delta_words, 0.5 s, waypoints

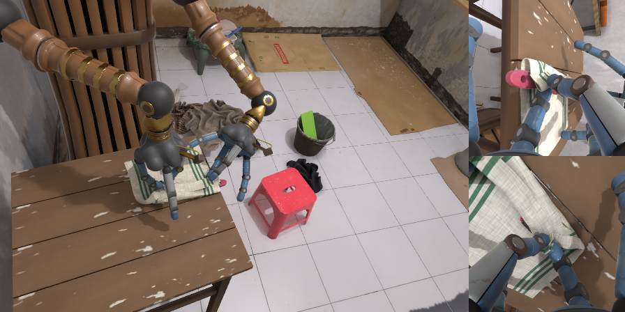R -89 783 511, 5 99 -13, -92 0 -38, 0, tips 0 -7 179, 116 0 177, 0 11 179, -116 0 177. L 48 784 554, -52 40 -76, 24 -78 -57, 0, tips 0 13 181, 115 0 177, -2 -4 181, -116 0 177. Camera 1540, 11 77 62, 99 -15 0

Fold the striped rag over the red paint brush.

R right 0 open 49t500472500i529500481m500526500r474500485 L open 16t500508498i525500485m502486498r476500485
